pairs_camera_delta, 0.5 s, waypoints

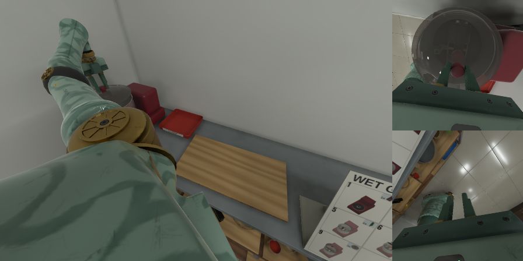R 539 483 147, 0 73 68, 52 58 -62, 22. L -443 -201 642, 2 73 69, 52 -59 61, 31. Base. Head 64 43. Camera 598, 0 -73 -68

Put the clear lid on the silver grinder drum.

R: position x=+0 y=+0 z=+0 | L: position x=-4 y=-2 z=+1 rotation rx=+0.0 ry=-0.5 rz=+0.5 grip=-10 | base forward=+0 left=+0 turn_left=+0.0
